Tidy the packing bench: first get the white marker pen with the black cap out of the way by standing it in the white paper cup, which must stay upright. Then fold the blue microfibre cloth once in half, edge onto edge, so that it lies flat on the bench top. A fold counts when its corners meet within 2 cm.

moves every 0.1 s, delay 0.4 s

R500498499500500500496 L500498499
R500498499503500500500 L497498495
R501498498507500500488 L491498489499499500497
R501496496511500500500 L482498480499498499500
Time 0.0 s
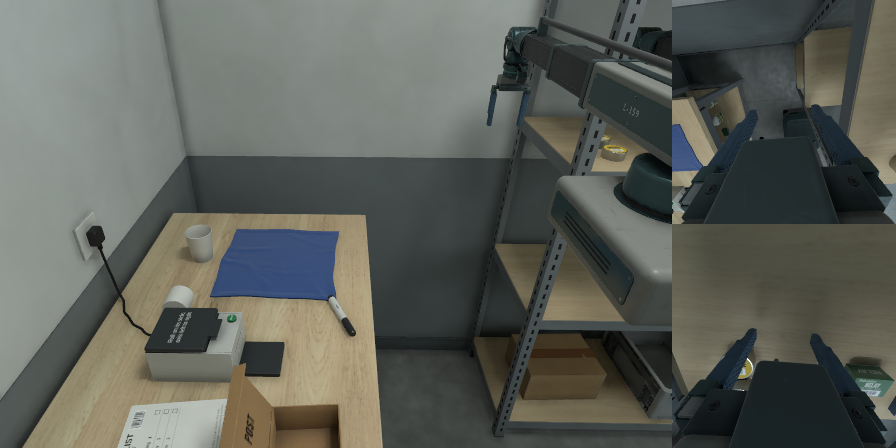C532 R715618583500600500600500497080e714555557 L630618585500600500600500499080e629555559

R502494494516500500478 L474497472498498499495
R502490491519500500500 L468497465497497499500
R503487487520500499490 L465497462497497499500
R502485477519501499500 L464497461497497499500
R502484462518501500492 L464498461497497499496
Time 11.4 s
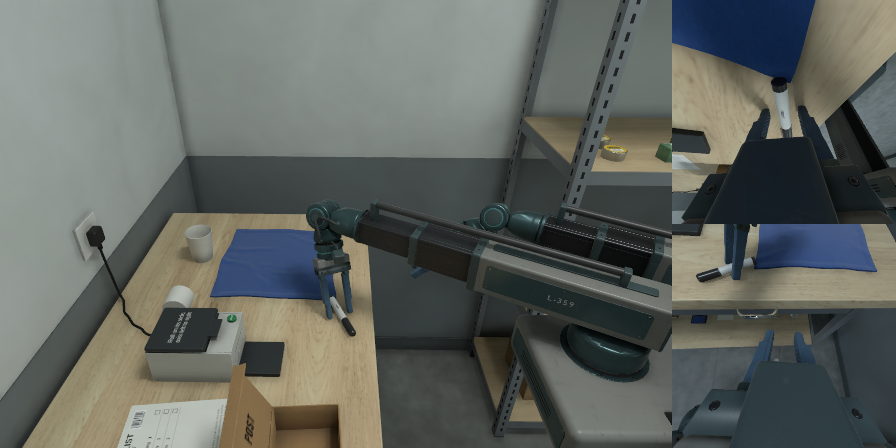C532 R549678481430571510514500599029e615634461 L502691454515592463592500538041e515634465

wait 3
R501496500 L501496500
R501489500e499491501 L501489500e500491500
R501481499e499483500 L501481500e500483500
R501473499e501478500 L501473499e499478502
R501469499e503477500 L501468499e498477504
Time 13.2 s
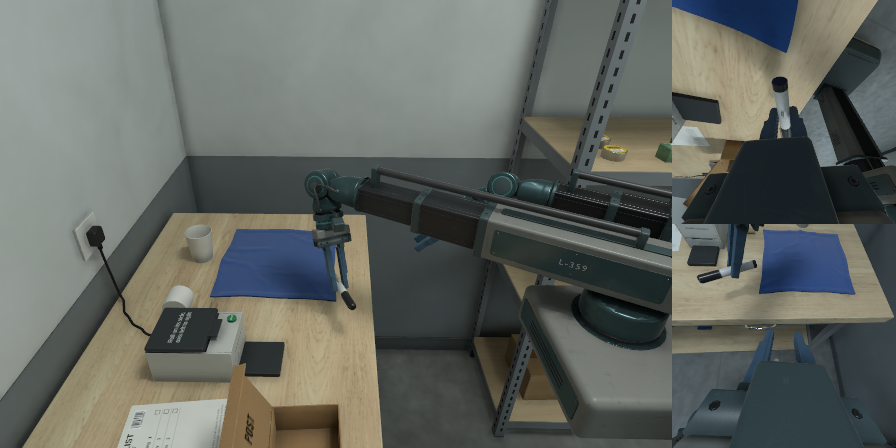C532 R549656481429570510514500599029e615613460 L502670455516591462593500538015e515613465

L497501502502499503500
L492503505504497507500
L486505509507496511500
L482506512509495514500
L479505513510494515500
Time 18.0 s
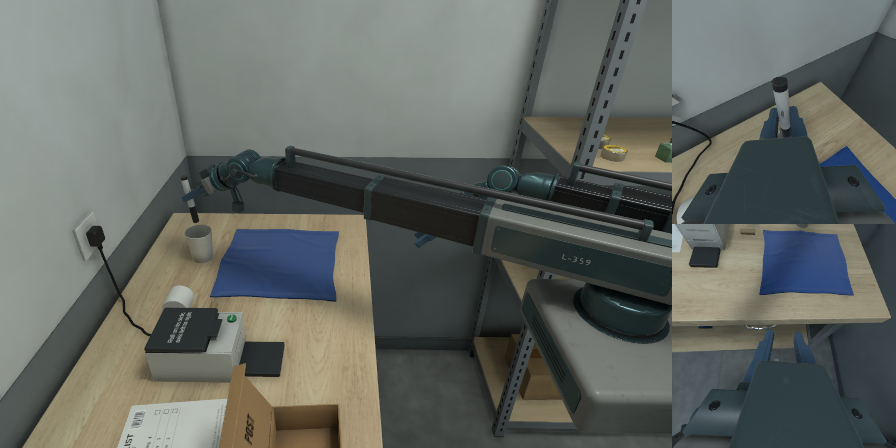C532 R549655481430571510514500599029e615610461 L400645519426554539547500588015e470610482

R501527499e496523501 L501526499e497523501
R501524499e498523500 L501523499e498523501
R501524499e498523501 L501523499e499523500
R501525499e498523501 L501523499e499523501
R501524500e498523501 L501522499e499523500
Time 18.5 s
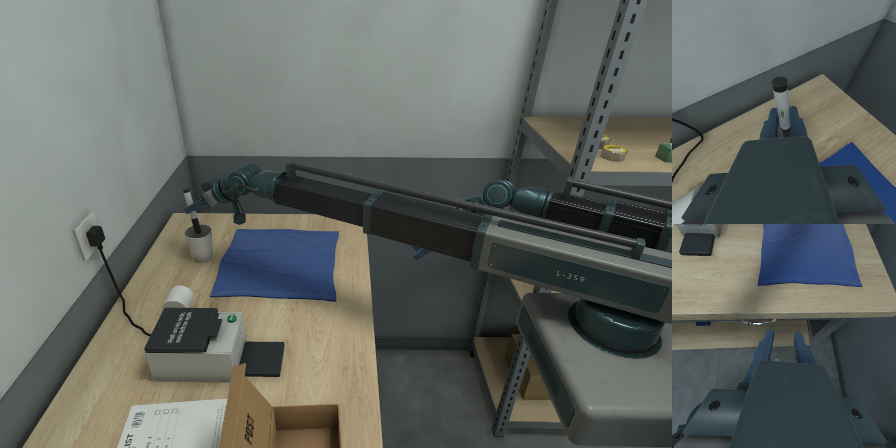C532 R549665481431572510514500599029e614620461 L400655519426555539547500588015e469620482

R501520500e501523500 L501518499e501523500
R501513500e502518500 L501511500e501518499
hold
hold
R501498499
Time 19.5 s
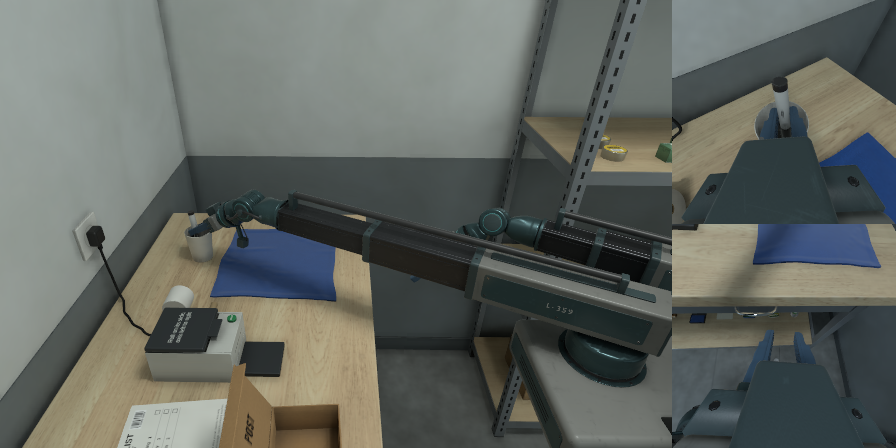C532 R549681481430571510514500599029e615637461 L400671519426554539547500588015e470637482

hold
hold
L501497500
hold
hold
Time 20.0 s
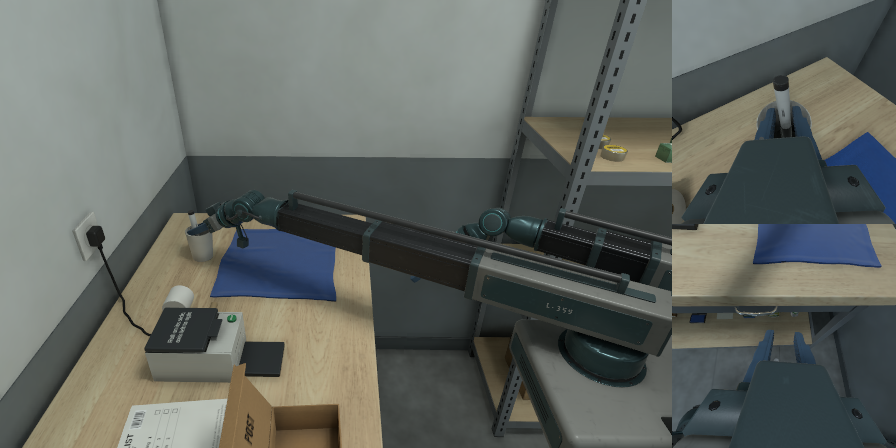C532 R549682481430571510514500599029e615637461 L400671519426554539547500588024e470637482

hold
hold
hold
hold
hold
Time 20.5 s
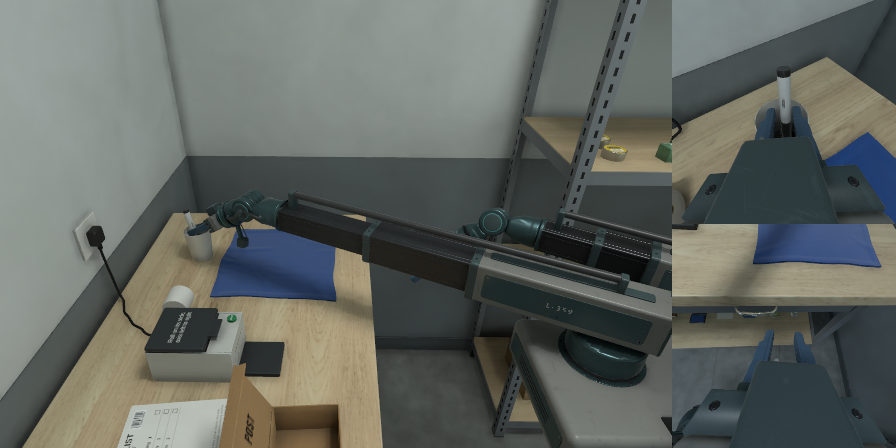C532 R549681481430571510514500599029e615637461 L400671519426554539547500588024e470637482

R497498499 L503492499501500502500
R492498498 L505487497502500505500
R482498495500499501500 L512483494503500507500
R473497493 L520481489504500507500
R463497491500498501500 L533485484503500505500
R455496490500498501500 L541491479502500503500
R452496490500498502500 L539499476500500499500
R451496489500497502500 L530505472498499496500
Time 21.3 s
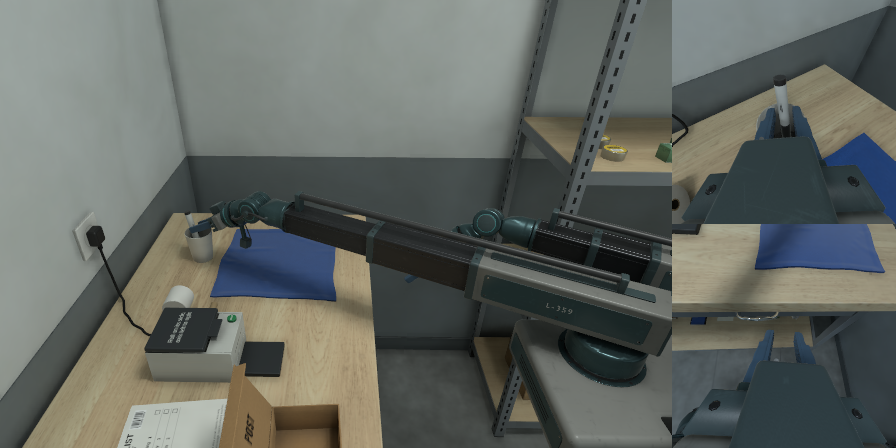C532 R544681480430570510513500599029e611637460 L403667517422547541547501588024e473637480

R451496488 L518511465497495493500
R452496489500498502500 L510515460497491491500
R458496490500498502500 L505516458498488490500
R465496492500498501500 L503516459498486490503
R471496493500498501500 L503514461497484491500
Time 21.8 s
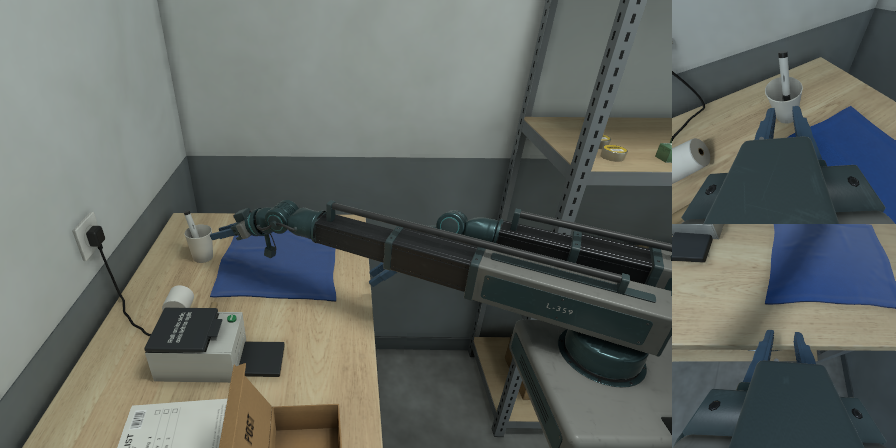C532 R520680475428569507509500600029e590637460 L420667505422547540546500589024e491637469

R476496494 L502512464497484492500
R482496496500499501500 L501509468498485494500
R487497496 L500506474498488495500
R491497497 L501503481498491497500
R494497498 L501501486499493498500
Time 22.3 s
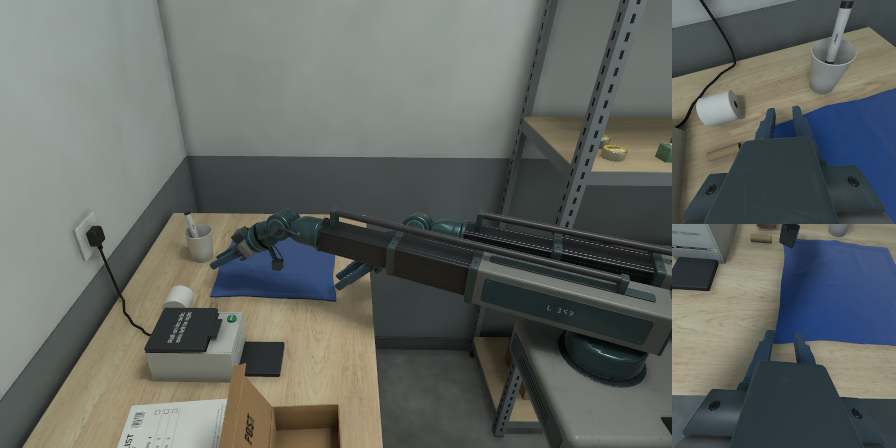C532 R500680471426567504506500600029e571637458 L422676484423561520524498597024e493637461

L501499492
hold
hold
hold
hold
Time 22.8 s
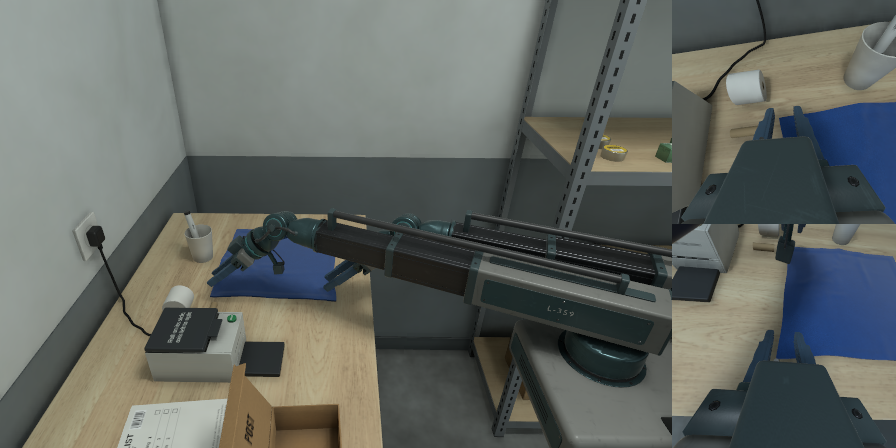C532 R494679470426567504506500600029e564637458 L422679474426567505506499600027e492637460

hold
L501497500
hold
L501497500
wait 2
R500500499 L501500500
R500507499e498509500 L501506500e499509502
R501515499e499517500 L501514500e499517502
R501520500e499521500 L501519499e499521501
R501518500e500521500 L501518499e499521501
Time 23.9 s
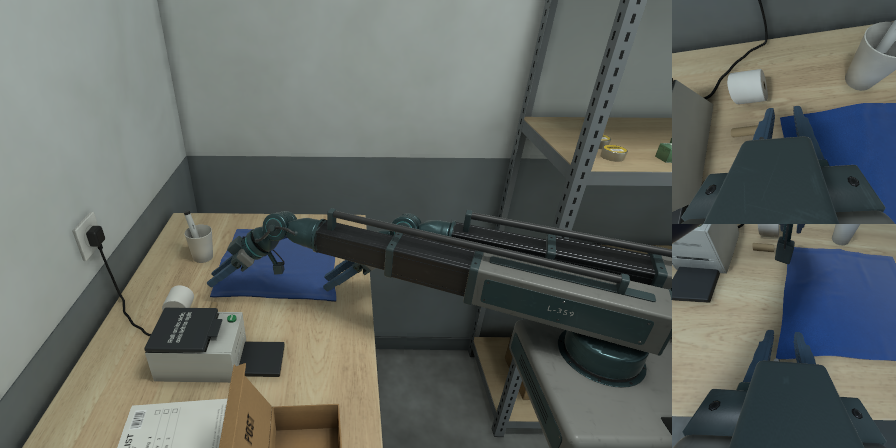C532 R494679470426567504506501600029e564637458 L422679474426567505506500600027e492637460

R501512500e499515500 L501512499e499515501
hold
hold
hold
hold
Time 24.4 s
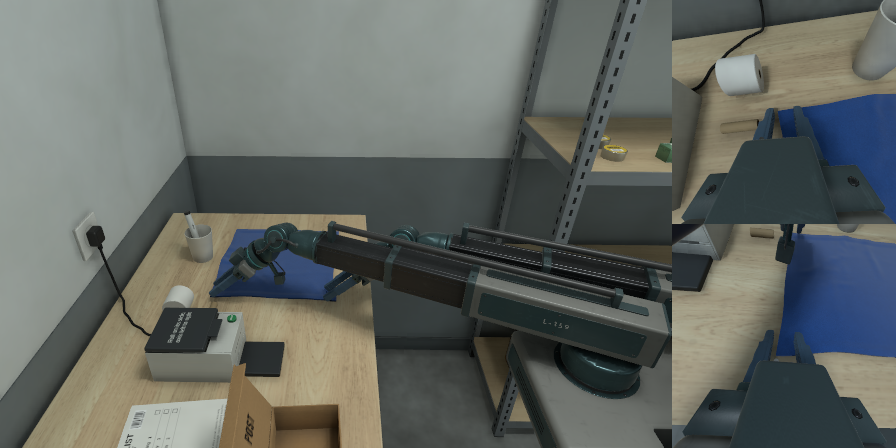C532 R493688470426567504506501600029e564645458 L422688474426567505506500600027e492645460

R501500498500500499500 L500500498500499499500
R501502496501499498500 L499502497500499498500
R500504497501499497500 L499502498499500497500
R500504498500500496500 L501502499499500497500
R501502500 L501501500
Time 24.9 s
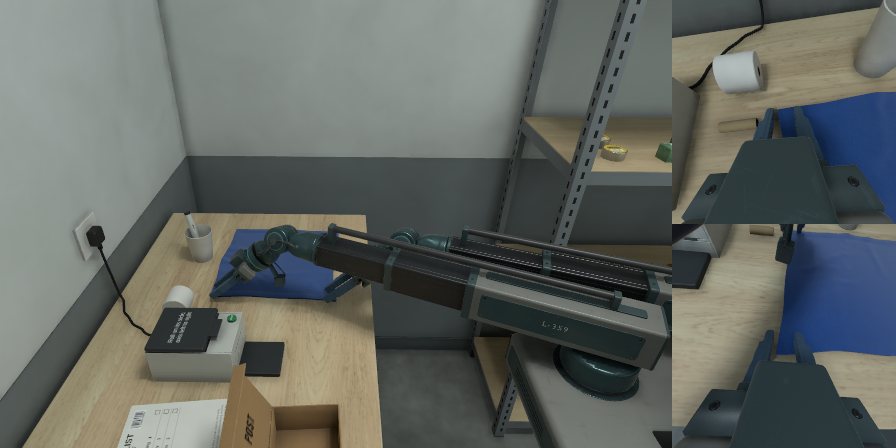C532 R494689470426567504506500600029e564646458 L422689474426567504506500600027e492646460

R501502500499500499493 L500501501500500499494
R501502501499500499500
R500502501499500499484 L500501502500500499486
R500502500
R500502499499499499493 L500501503499500499473
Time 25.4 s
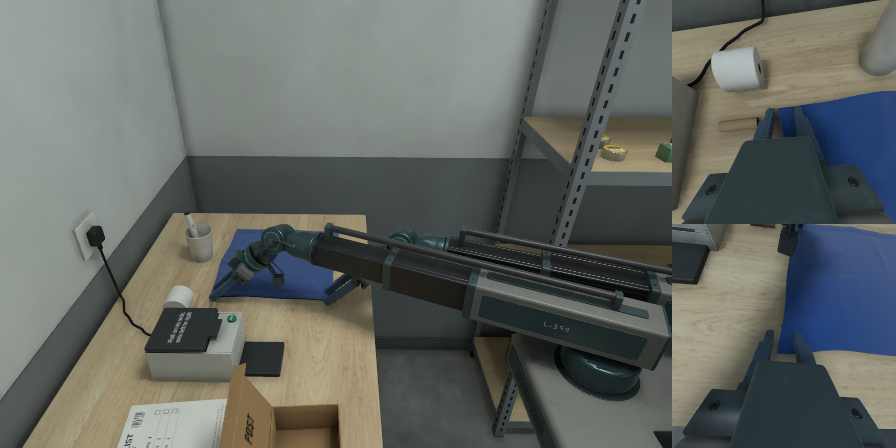C532 R494690469428570504505499600029e562646457 L422690473428570503505500600027e490646461

R500502499499499499493
R500502499 L500500500
hold
hold
R500498502499500501500 L500497502500500501500
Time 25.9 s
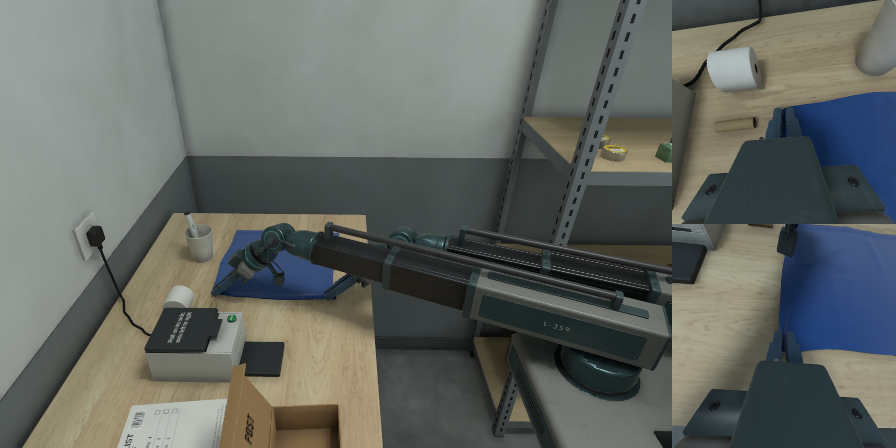C532 R494690470428569504505499600005e562646458 L422690474428570504505500600003e490646461

R500494506500500503500 L500493506500500504500
R500490516500501506500 L500488516500500507500
R501486525500502507500 L501484525500500508500
R502486537500502507500 L502484537501500507500
R502489544501503505500 L501487544501500506500
R502492549501503503500 L500491550
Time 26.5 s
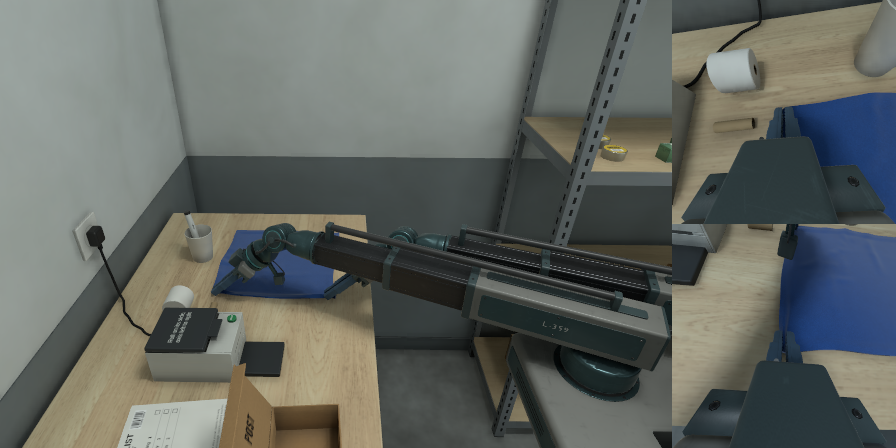C532 R493689471427568504505500600005e563647459 L421690475427568503505500600003e491647462

R502494550500503502500 L500494550500500502500
R502496551500503501500 L501495549
R502497549500503500500 L501496549
R502498548500503500500 L501497549500501500500
R502499549500503499500 L501498549500501499500
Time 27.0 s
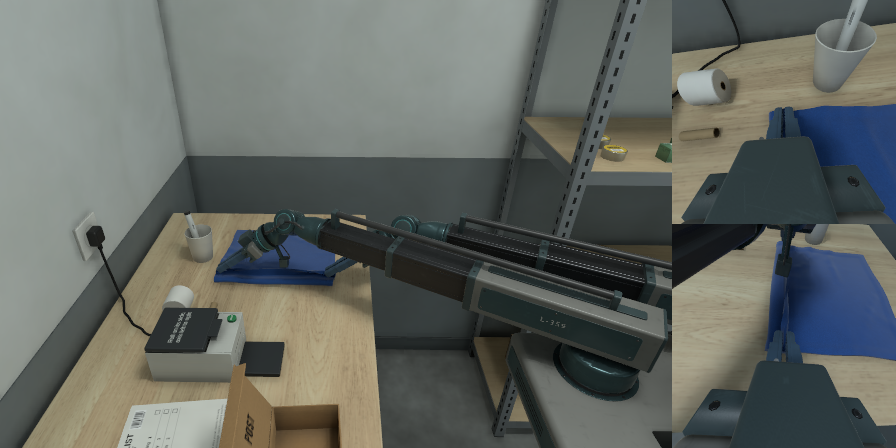C532 R494685491421560508509499600005e566646474 L422685495420560504505500600003e494646479

R502500549500503499500 L501499548
R502500548499503499500 L501499547500500499500
R502500542499503499500 L501499541500500499500
R502499534500503499500 L500499534
R502499525 L500498525
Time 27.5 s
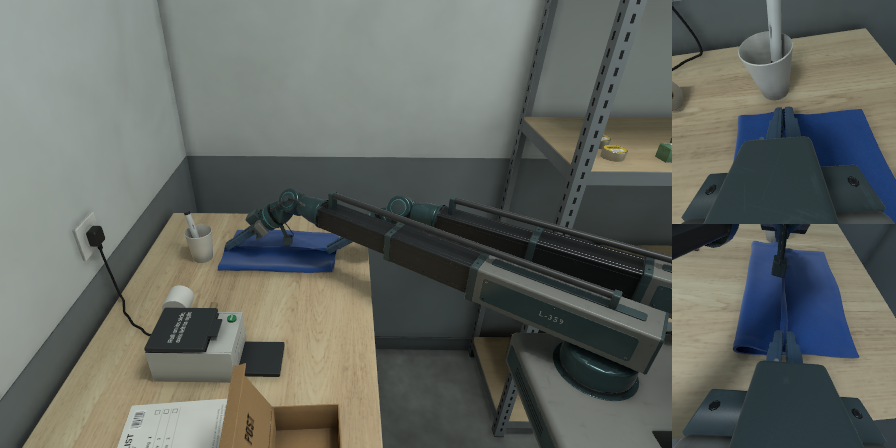C532 R495685517421560512514500599005e566646495 L422685521420560504505500600003e493646502

R501498517 L501498518
R501498509 L501497509500501500500
L501497503
R502497499
hold
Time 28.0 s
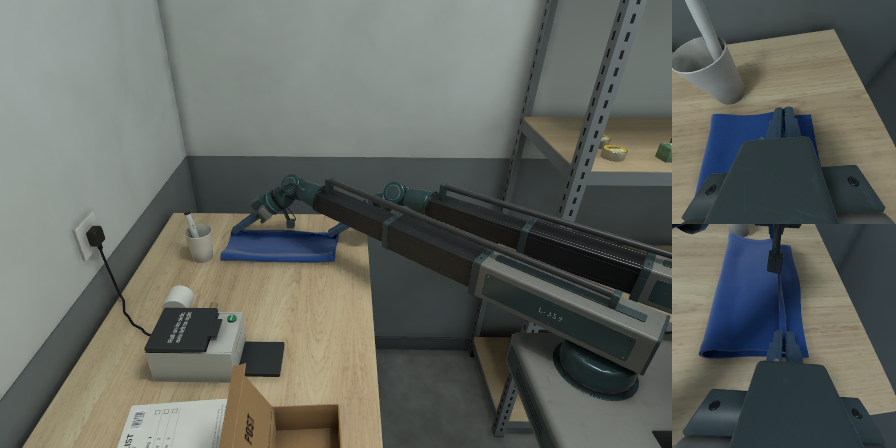C532 R495686538423562514519501598005e564646513 L422686541421561504505500600003e491646521

hold
hold
L500496498
L499496497
hold
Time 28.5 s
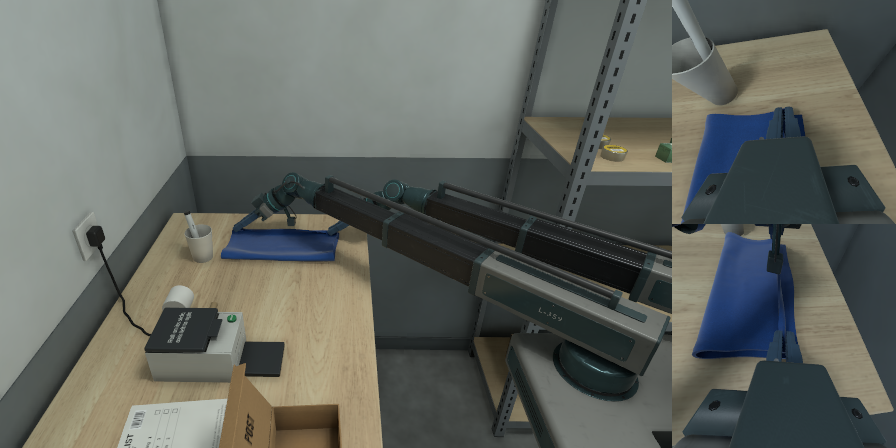C532 R495686540423562515519501598005e564647515 L423686544421561504506500600003e491647524

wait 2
R502497500 L501496503
L501496507
R503497501 L501496509
R503498500500501499535 L501496507500500500537
R503498500 L501496505
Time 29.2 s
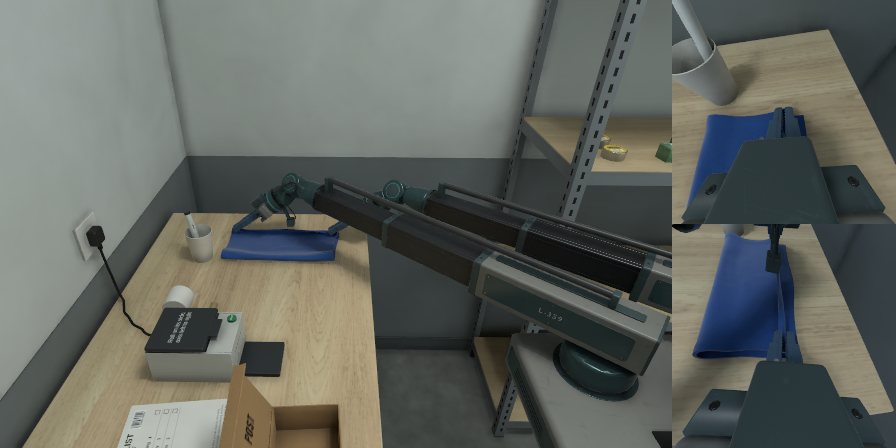C532 R495686540423562515519500598005e564647515 L422686543421561504506500600003e491647523

R502497500
R502497501 L500496501
R501497501
L501497501
hold
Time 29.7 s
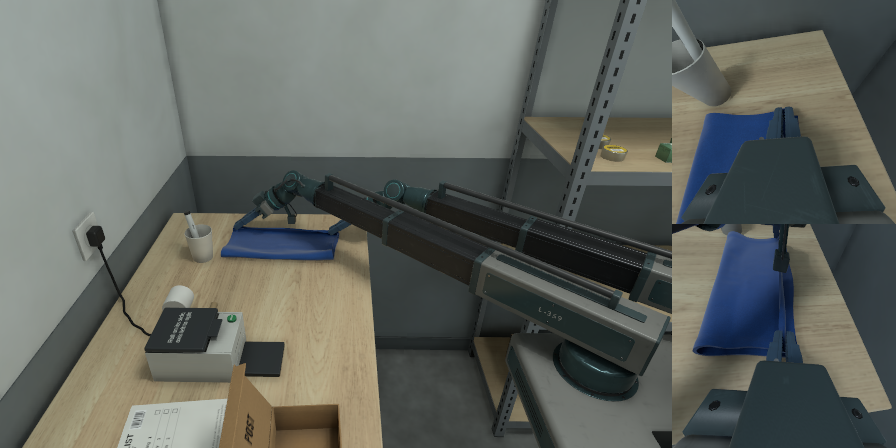C532 R496686541423562515520500598009e564647515 L423686547421561504506500600003e491647527

R501497499
hold
hold
hold
hold
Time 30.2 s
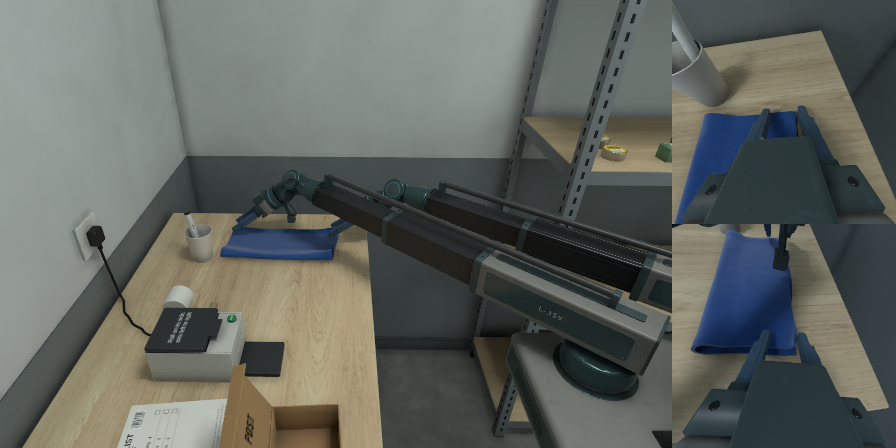C532 R496686541423562515520500598040e564646516 L422686548421562504506501600040e491646528

hold
L502497499
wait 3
R501495499 L501495499
R501490499e499493501 L501489499e499493501
R501481499e499485501 L501481499e499485501
R501473499e500479501 L501473499e500479501
R501468499e501477501 L501468499e501477500
R501468499e501477501 L501467499e501477500
